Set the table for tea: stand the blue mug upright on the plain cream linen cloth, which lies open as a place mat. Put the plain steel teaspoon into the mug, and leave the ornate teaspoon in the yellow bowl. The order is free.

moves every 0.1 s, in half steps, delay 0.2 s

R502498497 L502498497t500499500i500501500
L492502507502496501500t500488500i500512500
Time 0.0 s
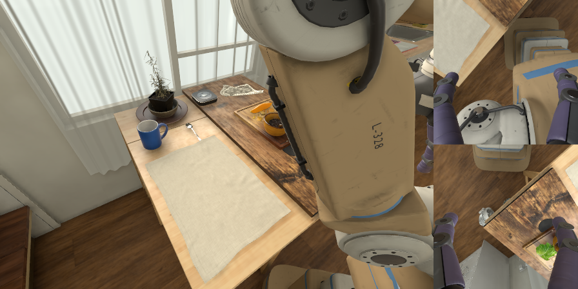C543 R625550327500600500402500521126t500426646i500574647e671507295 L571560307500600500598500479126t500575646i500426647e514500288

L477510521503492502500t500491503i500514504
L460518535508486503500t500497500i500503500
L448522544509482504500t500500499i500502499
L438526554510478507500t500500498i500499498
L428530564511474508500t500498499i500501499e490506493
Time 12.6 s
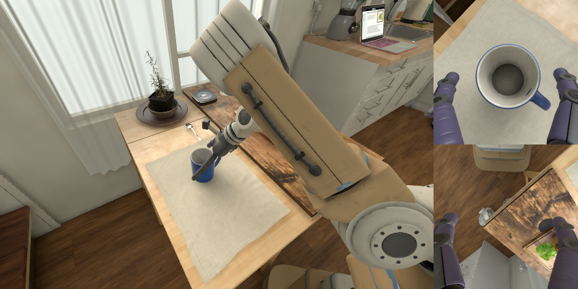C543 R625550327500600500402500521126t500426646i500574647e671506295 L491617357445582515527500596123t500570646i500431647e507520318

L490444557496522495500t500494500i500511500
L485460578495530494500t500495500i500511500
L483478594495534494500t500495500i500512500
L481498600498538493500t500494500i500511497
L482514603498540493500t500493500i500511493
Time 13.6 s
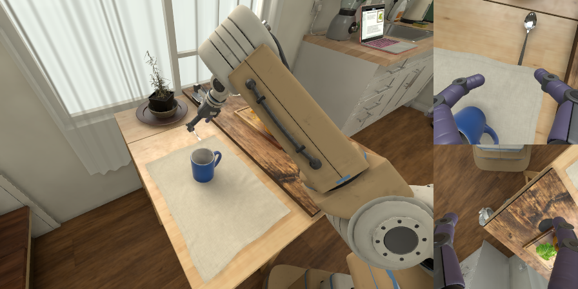C543 R625550327500600500402500521126t500426646i500574647e671506295 L484613398466589531570502571059t500544645i500468633e509528328

L493570537501524496500t500489488i500506499
L496562522t500491492
L500546510501504498500t500493497
L503524502t500495499
Lt500495500
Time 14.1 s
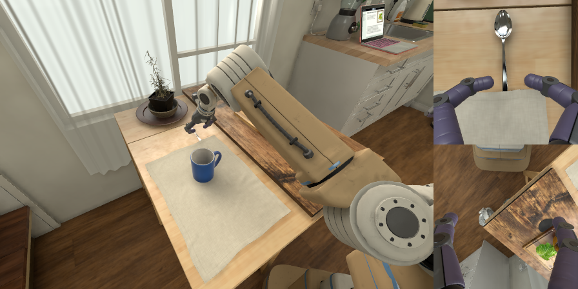C543 R625550327500600500402500521126t500426646i500574647e671506295 L482631410476591535583500556035t500529630i500478630e511541336

Lt500495500i500501500
Lt500494499i500505498
L501498496t500501500i500501500
L499502494t500498499i500506498
L498504493502502501500t500501501i500498501
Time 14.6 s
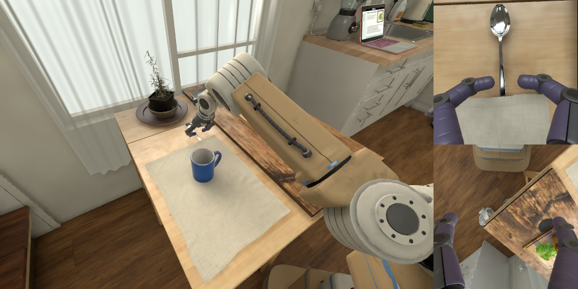C543 R625550327500600500402500521126t500426646i500574647e671506295 L482633410477591535583500555024t500521629i500480630e511542336

L499506492
L499506492
L499506492
L499506494
L501506496
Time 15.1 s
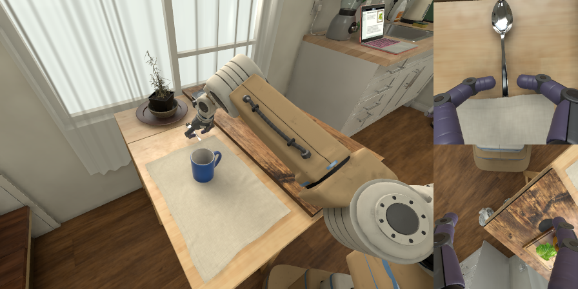C543 R625550327500600500402500521126t500426646i500574647e671506295 L482636409477590536584500555026t500522630i500479630e510543336

L502506497
L502508497
L502508497
L502508497
L501496496
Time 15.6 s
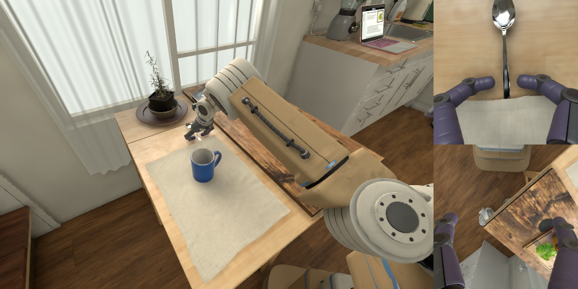C543 R625550327500600500402500521126t500426646i500574647e671506295 L481639409477590536584500555026t500522630i500479630e510545336

L501494496
Li500499501
hold
hold
hold
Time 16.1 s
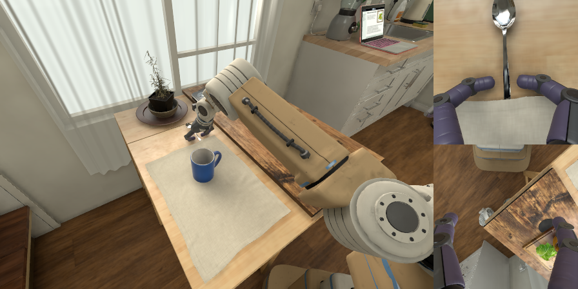C543 R625550327500600500402500521126t500426646i500574647e671506295 L481639409477590536584500555027t500522630i500479630e510545336

Lt500495500i500505500
hold
L502498497i500505500
Lt500497500i500505500
Li500505500
L501498498t500498500i500505500
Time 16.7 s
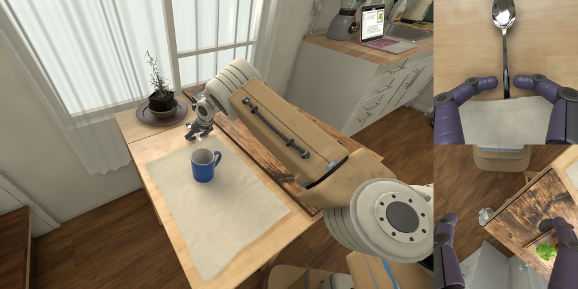C543 R625550327500600500402500521126t500426646i500574647e671506295 L481639409477590536584500555016t500517630i500484630e510545336

Lt500497500i500505500
Lt500497500i500504500
Lt500497501i500504501
Lt500497501i500504501
L501498496t500497501i500504501
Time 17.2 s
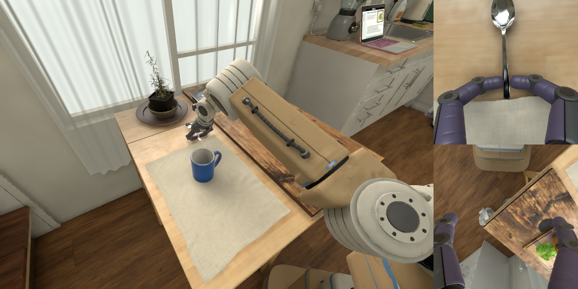C543 R625550327500600500402500521126t500426646i500574647e671506295 L481639409477590536584500555005t500512629i500491630e510545336

Lt500500499i500502499
Lt500498498i500505497
hold
L502496497t500496499i500505498
hold
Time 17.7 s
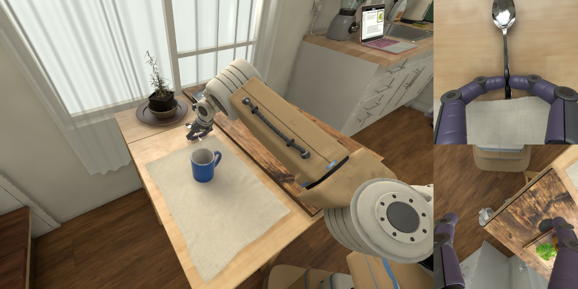C543 R625550327500600500402500521126t500426646i500574647e671506295 L481639409477590536584500555003t500512629i500492630e510545336

hold
hold
L498486503
L494474508
L493458510t500497498i500506496
L494446505t500496497i500508495
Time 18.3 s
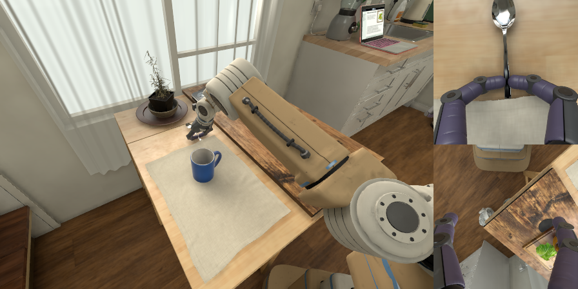C543 R625550327500600500402500521126t500426646i500574647e671506295 L481637410477590536584500555002t500511630i500492631e511544337

L496432502i500507496
L498422496t500496498
L503408490
L504398481
L508396471497500498500t500495497i500508496
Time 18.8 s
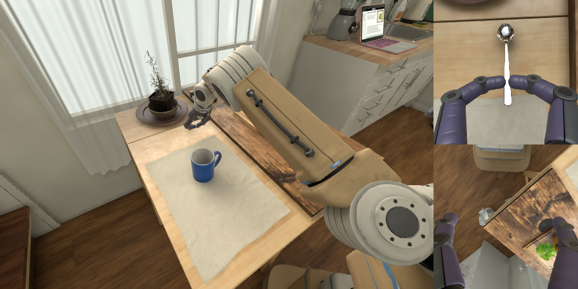C543 R625550327500600500402500521126t500426646i500574647e671506295 L479622411477590536584500555002t500511630i500493631e511534333

L513398462491500496500t500494496i500509495
L517402450488500493500t500493495i500510494
L519412440488500493500t500492495i500511493
L521422426486498492500t500491494i500512492e504456461
L524434419486498492500
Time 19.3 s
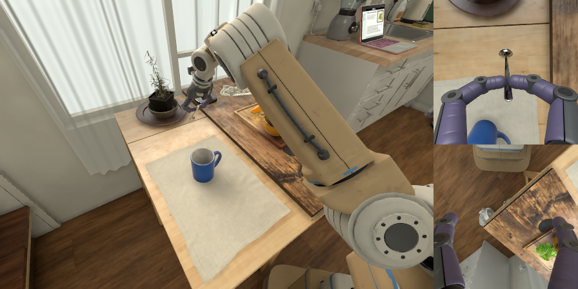C543 R625550327500600499402500521126t500426646i500574647e671506295 L482596402480593532584500554002t500511630i500493631e513519323

L529448410487500491500
L528462404486500492500e486476445
L528474397484498491500e480484443
L530486398484498491500
L529494402486500492500
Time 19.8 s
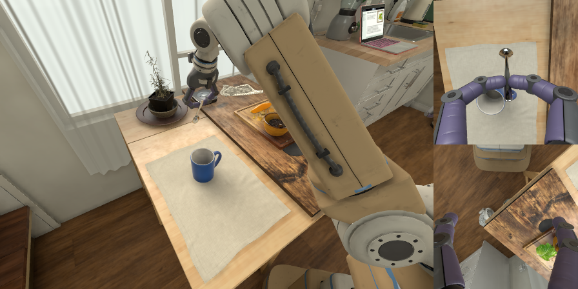C543 R625550327500600499402500521126t500426646i500574647e671506295 L488583379486597522584500555002t500511630i500493631e508510307

L526500410488500493500
L522504422488500493500
L519506433489500495500e494498464
L517506443
L513504455
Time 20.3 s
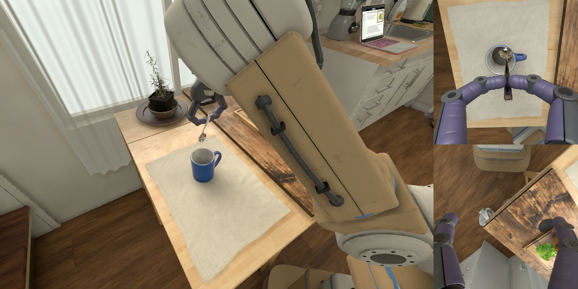C543 R625550327500600500402500521126t500426646i500574647e671506295 L494583357492599512584500555002t500511630i500493631e504508292

L508502471t500492495i500511493
Lt500495497i500507496
Lt500496497i500506497
hold
L500498500
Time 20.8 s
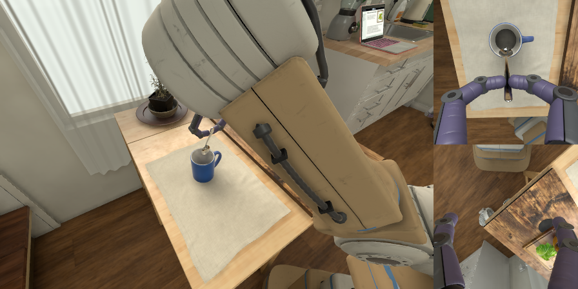C543 R625550327500600500402500521126t500426646i500574647e671506295 L496584349493599510584500555002t500511630i500493631e503509287

L493500510
L487508518
L492526514
L496546505
L501560498
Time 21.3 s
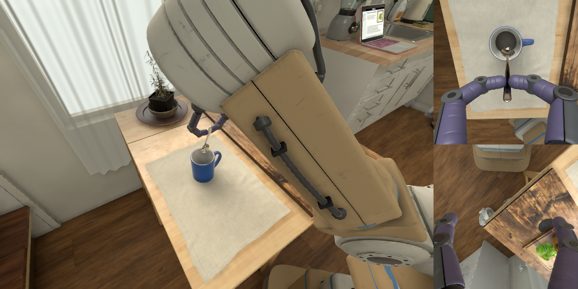C543 R625550327500600500402500521126t500426646i500574647e671506295 L494586352493599510584500555002t500511630i500493631e502510290

L502564497t500495497i500507496
L502564497i500508495
L501558498t500494496i500509494
L502550497t500493496i500510494
L502540497t500494496i500509495
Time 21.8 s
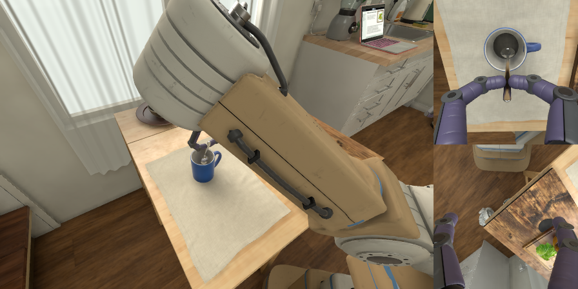C543 R625550327500600500402500521126t500426646i500574647e671506295 L494602353493599510584500555002t500511630i500493631e495519293

L502530497t500496497i500506496
L502522497
hold
L501500498i500506497
hold
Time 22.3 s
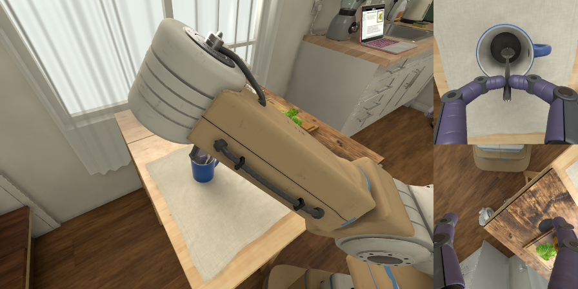C543 R625550327500600500402500521126t500426646i500574647e671506295 L494612352493599510584500555002t500511630i500492631e493523294

hold
L502496497t500497498i500505497
L502494497t500499499i500502499
L501492496t500501500i500499500
L501490496t500503500i500497500
L504480495t500506500i500494500
L505468494t500516500i500482500
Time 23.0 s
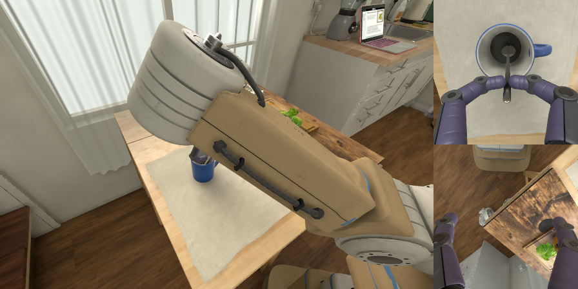C543 R625550327500600500402500521126t500426646i500574647e671506295 L494611352493599510584500555004t500513630i500492631e493522294

L506452492t500517500i500479500
L507442490t500512500
L507428490
L508422489
L508420489
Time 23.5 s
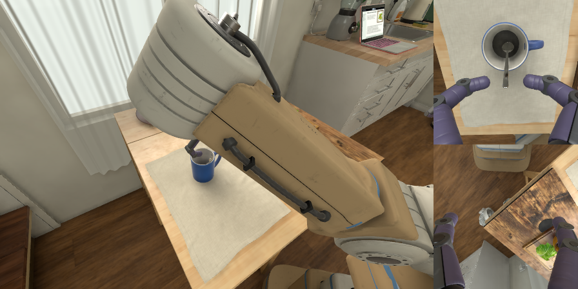C543 R625550327500600500402500521126t500426646i500574647e671506295 L495599351493599510584500555044t500531630i500470631e497516290

L508428489
L507438490
L506452492
L504472495
L502488497
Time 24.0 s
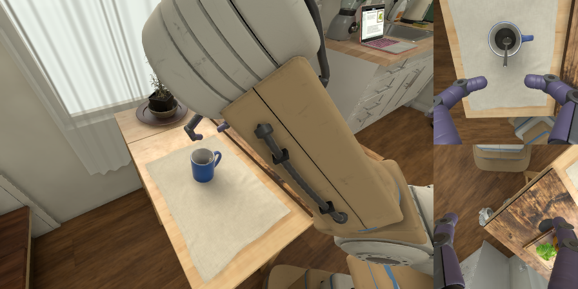C543 R625550327500600500402500521126t500426646i500574647e671506295 L497582349493599510584500555045t500531630i500469631e504508286

hold
hold
hold
hold
hold
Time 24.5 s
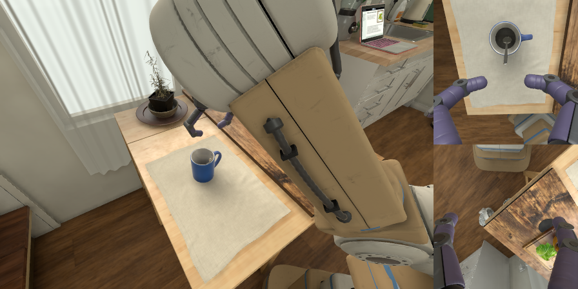C543 R625550327500600500402500521126t500426646i500574647e671506295 L497581349493599510584500555045t500531630i500469631e504507286

hold
hold
hold
hold
hold
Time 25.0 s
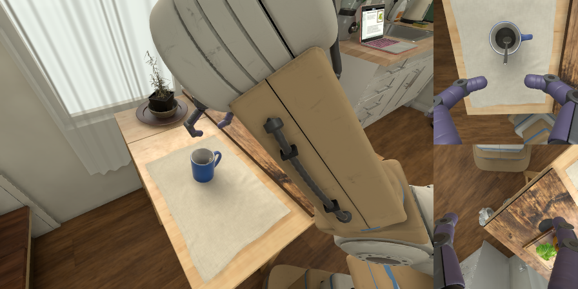C543 R625550327500600500402500521126t500426646i500574647e671506295 L497581349493599510584500555045t500531630i500469631e504507286

done
